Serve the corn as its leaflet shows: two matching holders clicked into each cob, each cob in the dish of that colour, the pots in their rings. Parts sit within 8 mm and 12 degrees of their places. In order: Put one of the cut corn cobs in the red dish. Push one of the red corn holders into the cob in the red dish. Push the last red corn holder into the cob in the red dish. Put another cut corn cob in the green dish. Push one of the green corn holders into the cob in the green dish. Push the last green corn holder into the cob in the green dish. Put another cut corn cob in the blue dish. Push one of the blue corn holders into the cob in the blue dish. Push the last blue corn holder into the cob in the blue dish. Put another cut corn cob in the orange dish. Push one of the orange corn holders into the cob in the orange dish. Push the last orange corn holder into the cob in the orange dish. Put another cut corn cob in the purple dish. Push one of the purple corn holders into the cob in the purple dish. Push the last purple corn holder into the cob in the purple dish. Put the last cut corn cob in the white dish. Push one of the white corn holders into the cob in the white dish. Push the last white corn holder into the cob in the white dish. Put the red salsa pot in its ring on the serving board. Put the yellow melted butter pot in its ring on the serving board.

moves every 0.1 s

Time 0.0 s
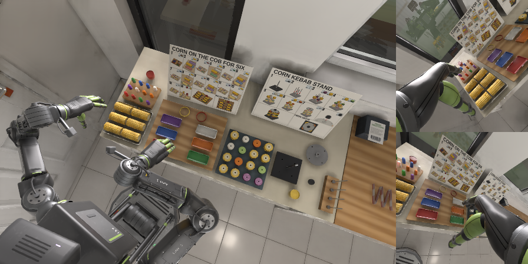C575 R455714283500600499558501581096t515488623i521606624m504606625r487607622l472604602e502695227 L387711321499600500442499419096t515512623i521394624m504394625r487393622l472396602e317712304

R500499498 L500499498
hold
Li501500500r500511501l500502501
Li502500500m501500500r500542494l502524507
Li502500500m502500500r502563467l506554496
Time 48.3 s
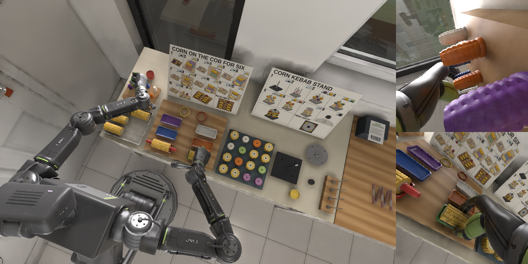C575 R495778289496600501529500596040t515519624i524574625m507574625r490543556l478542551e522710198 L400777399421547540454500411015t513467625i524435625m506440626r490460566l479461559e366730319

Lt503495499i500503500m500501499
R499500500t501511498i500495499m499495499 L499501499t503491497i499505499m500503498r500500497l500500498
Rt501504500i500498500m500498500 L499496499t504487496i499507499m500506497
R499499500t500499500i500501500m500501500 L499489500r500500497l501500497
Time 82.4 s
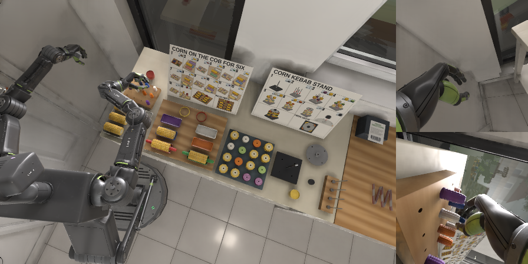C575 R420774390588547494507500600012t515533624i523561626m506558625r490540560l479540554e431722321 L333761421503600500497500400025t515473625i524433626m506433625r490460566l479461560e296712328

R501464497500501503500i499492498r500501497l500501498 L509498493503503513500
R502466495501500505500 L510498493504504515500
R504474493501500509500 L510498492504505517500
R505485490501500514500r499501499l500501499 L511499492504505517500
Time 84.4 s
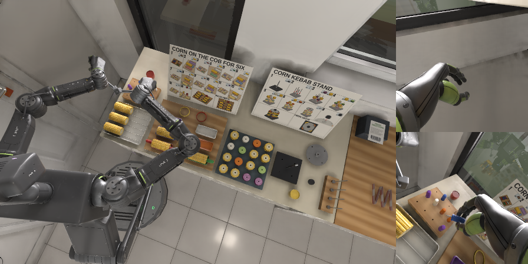C575 R428754369489599500504500600012t514533624i524560626m506558625r490543556l478542551e487718290 L347761411420553528467500406025t515473625i524433626m506433625r490460566l479461560e320710331

R506497487502500519500
R505498487501499518500
R505499488501499518500
R505499488502500518500
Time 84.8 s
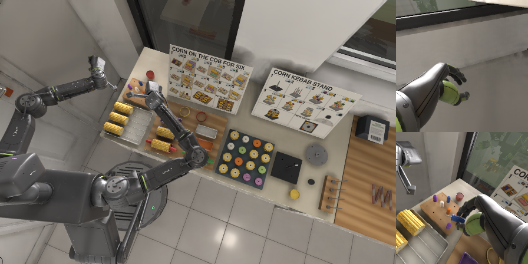C575 R430753364462592501504500600012t514533624i524560626m506558625r490543556l478542551e494719278 L347761411420553528467500406025t515473625i524433626m506433625r490460566l479461560e320710331

R504498490502500515500
R503498492501500511500
R501499496500500506500
R500499498
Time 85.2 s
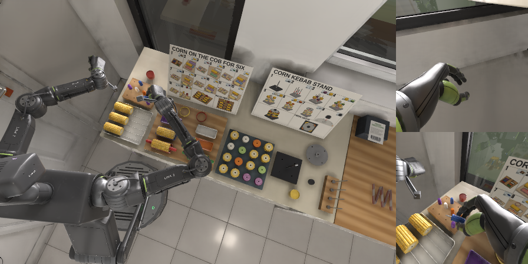C575 R431753361446584502504500600012t514533624i524560626m506558625r490543556l478542551e497719270 L347761411420553528467500406025t515473625i524433626m506433625r490460566l479461560e320710331

hold
hold
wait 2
R498499499 L498499499
R496499499 L497499499
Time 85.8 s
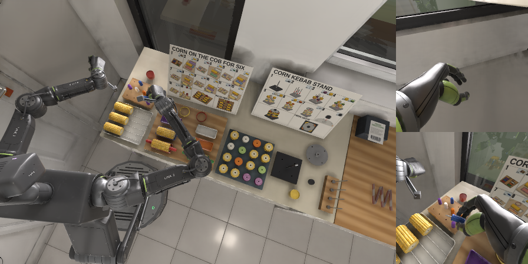C575 R431753361446584502504500600012t514533624i524560626m506558625r490543556l478542551e497719270 L347761411420553528467500406025t515473625i524433626m506433625r490460566l479461560e320710331

L497499499
hold
hold
hold
B497495492
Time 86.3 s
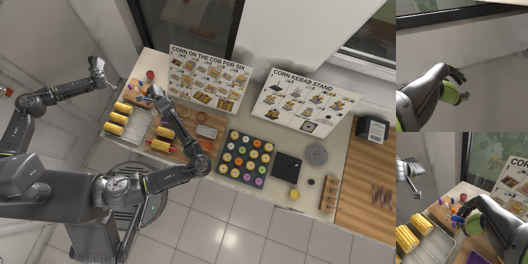C575 R431753361446584502504500600012t514533624i524560626m506558625r490543556l478542551e497719271 L347761411420553528467500406025t515473625i524433626m506433625r490460566l479461560e319710331

B491486477
B485476459
R504498496501500501500 B480468446
B477464440
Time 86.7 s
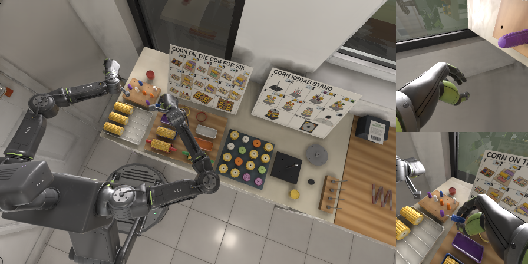C575 R452753347447585508515500599012t514533624i524560626m506558625r490543556l478542551e509719249 L374761406424553536457500410025t515473625i524433626m506433625r490460566l479461560e338710329

B477465443
B481471453
B488481468
B495492486
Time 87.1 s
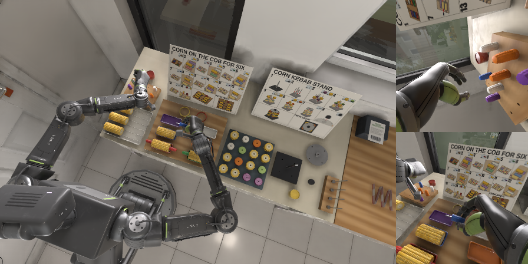C575 R478753325448584516528500596012t514533624i524560626m506558625r490543556l478542551e521719221 L409760393429552547445500416025t515473625i524433626m506433625r490460566l479461560e363710323

hold
hold
Rt502513496m500497499
hold
